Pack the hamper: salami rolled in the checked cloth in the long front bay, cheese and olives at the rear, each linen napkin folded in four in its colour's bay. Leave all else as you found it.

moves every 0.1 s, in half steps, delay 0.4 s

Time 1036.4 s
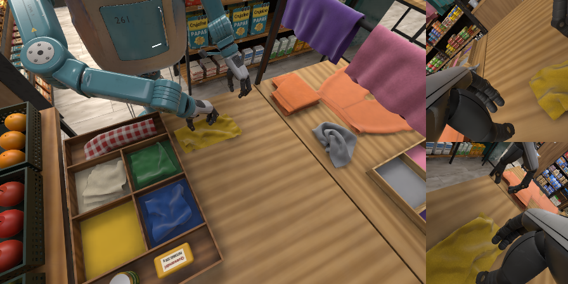C557 R495637351500600500584500554050t515515624i521579625m504580626e407580350 L528635390507600494430509570030t515476624i521430625m504431625e516622475

R495508491501502497500i500495500m500494500 L501500477501510502500t500496500i500505500m500505500
R494508489503502496500t500504500i500495500m500494500 L501502472501512502500t500496500i500506500m500505500
R496510488503504496500i500495500m500494500 L500504470501512502500i500506500m500505500
R497512490503504496500t500503500i500495500m500494500 L499502469501512502500t500497500i500506500m500505500
R496512488503504496500t500503500i500495500m500494500 L500504470501514502500t499496500i500505500m500505500
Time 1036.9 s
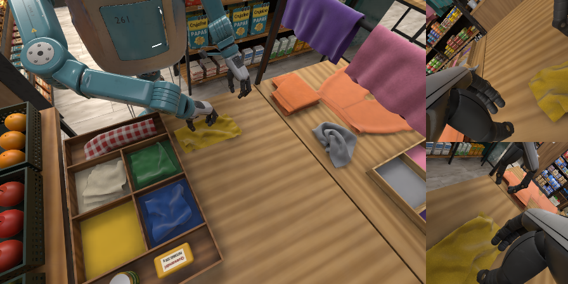C557 R494638350501600500584499554041t515519624i521575625m504575626e406581349 L528635388506600494432509573023t516472624i521435626m504435625e517622473

R494510489t500504500i500495500m500494500 L500506473501514502500m500504500
R494512489503502496500i500495500m500494500 L500504473501512502500t500496500
R497512490503504496500t499504500i500495500m500494500 L500506473501512502500t500496500
R497512490503504496500t499504500i500495500m500494500 L499506471500514500500t500497499i500503499m500501499
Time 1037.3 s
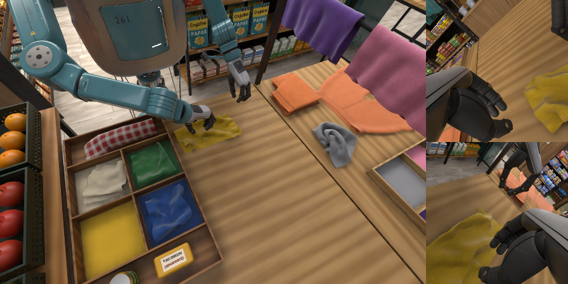C557 R493640348503600502585496552032t516522624i521569625m504569626e405582350 L528635383505600494438507578014t516469624i521441626m504440625e519622469

R497510490501502497500t500504500i500495500m500494500 L500506473500514500500t501491497i499507497m500504498
R495512491501502497500t500504500i500495500m500494500 L498508474503510501500t500499500i500501500m500501500
R497514490501502497500t500505500i500495500m500494499 L498512474503508501500t500495499i500502499m500501500
R496514488501502497500t500505500i500494500m500495499 L494514471501508502500t501489496i500506497m500502499
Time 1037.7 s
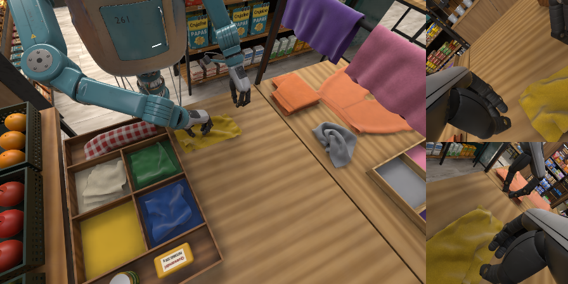C557 R493642346506600504587493549020t515527624i521562625m504560626e403585350 L528637376503600495446506584005t515464624i521444626m504444625e521621464

R497512490501502497500t500505500i500494500 L496514471501508502500t500502501i500497501m500498501
R497512490501502497500t500505500i500495500 L495516473503510501500
R498514492503502496500t500505500 L495518473503510501500
R498514492503502496500t500505500 L496522475501508502500
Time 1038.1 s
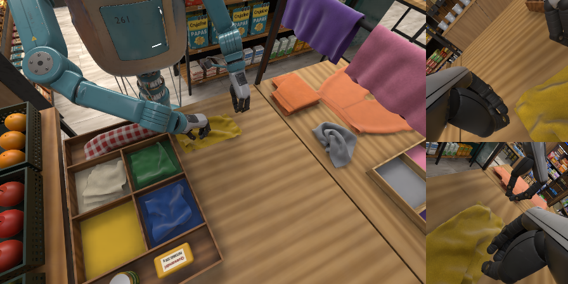C557 R492645344508600505587491548007t515532624i521556626m504553625e403587351 L528639370502600497453504588000t515459623i521448624m504446624e522620460

R497514495501504497500t500505500 L495522478501508502500
R497514495501504497500t500502499i500498499 L495522482503508501500
R496514497501502497500t501510496i500492497m500497499 L497524486503508501500
R497514499t502519492i499487494m500494497 L498524492500506500500
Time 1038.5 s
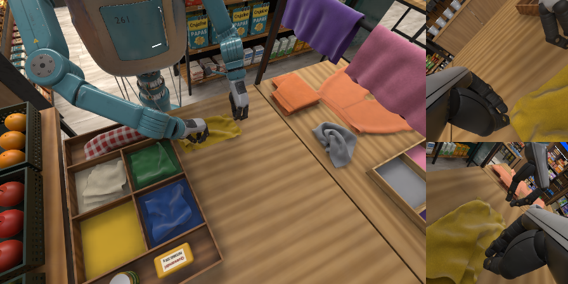C557 R491648342511599506588488546000t515538624i521551626m504551625e403588352 L527643364501600498459502591002t515462624i521444626m504444625e522620455

R497514499t503525489i498483492m501492496 L501524497500504500500
R499514503 L500528500
R497514504 L500528500
R497512504 L500524500
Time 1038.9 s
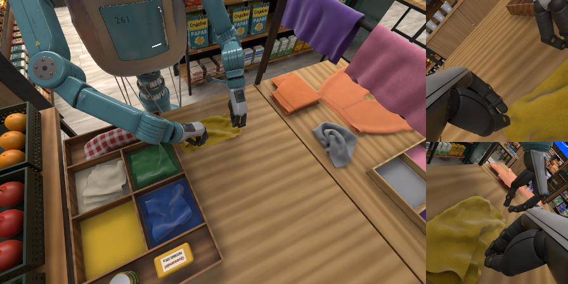C557 R491651341513599507588486545000t515541624i522550625m504549624e402590353 L526648361500600500465500594003t515462624i521444626m504444625e521620453

R497510504 L501518502
Ri498482492
Ri497480491 L500502500
hold
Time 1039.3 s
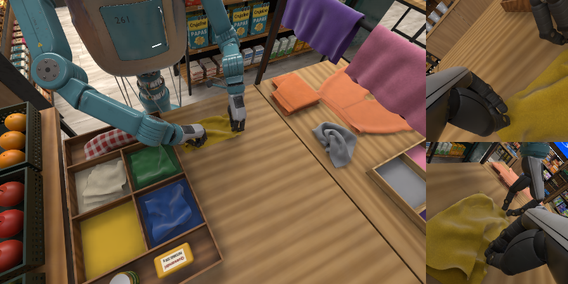C557 R490654341513599507588486545000t515544623i521550625m505548624e402592353 L526653360500600500466500594003t515462624i521444626m504444625e520620454

hold
hold
hold
L500502500
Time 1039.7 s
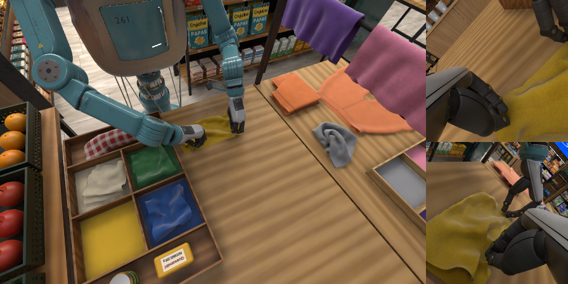C557 R490655342513599506588486545000t514544623i521549625m505548624e402592354 L526655361500600500466500594003t515462624i521444626m504444625e520621455

L500506500
L500510500
L500510500
L500508500
L498508501
L498510501
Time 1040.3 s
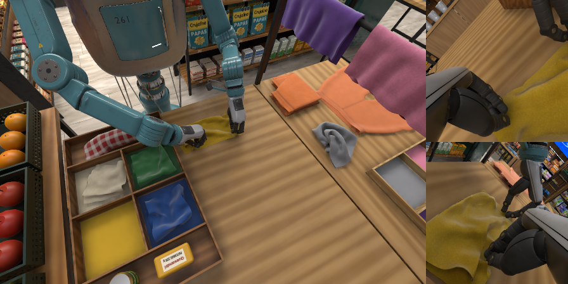C557 R490655342513599506588486545000t514544623i522548625m505548624e402592354 L526656361500600500466500594003t515462624i521444626m504444625e520621455

hold
L499508503
hold
Li501498500
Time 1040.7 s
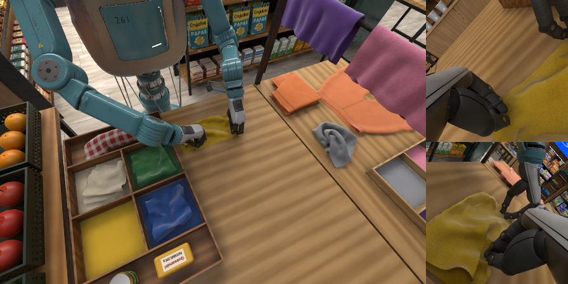C557 R490655342513599506588486545000t514544623i522548625m505548624e402592354 L526657360500600499466501594002t515462624i521445625m504445625e519621455

hold
hold
Li500498501m500498501
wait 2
Lt500501501
hold
Lm501498501
hold
Li500498501
hold
Lt500502500m499499501
R502504499 Li500497501
R502508499
R502508499 Lt500502500m500499500
hold
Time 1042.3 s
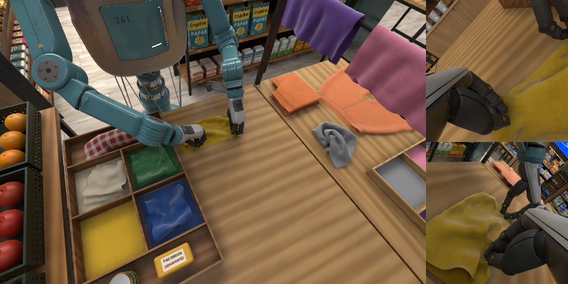C557 R490655342513599506588486545000t514544623i522548625m505548624e402592354 L526657360500600499466501594002t515462625i521445625m505444625e519621455

R501502502 Lt500501500
R501502502
R500504500
Li500496500
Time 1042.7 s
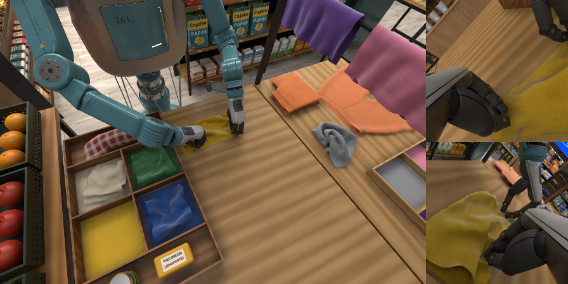C557 R490656342513599506588486545000t514544623i522548625m505548624e403593354 L526657360500600499466501594004t515463624i521445625m504444625e519621455

hold
R502502499 Lt500499500i500496501
R502504499 Lt500498499i500499500
Lt501493498i500504499m500502499
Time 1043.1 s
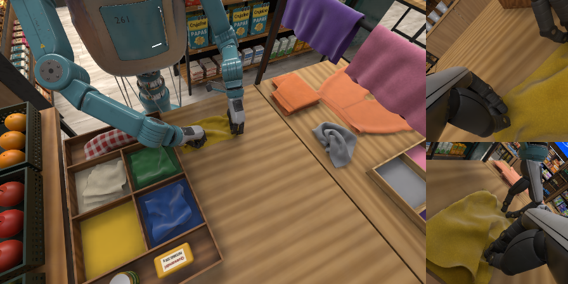C557 R490656342513599506588486545000t514544623i522548625m505548624e403593354 L526657360500600499466501594004t515463624i521445625m504444625e519621455

Lt501488496i500508497m500504498
R500504500 Lt502486495i499510497m500505498
hold
L501508502t501492497i500506498
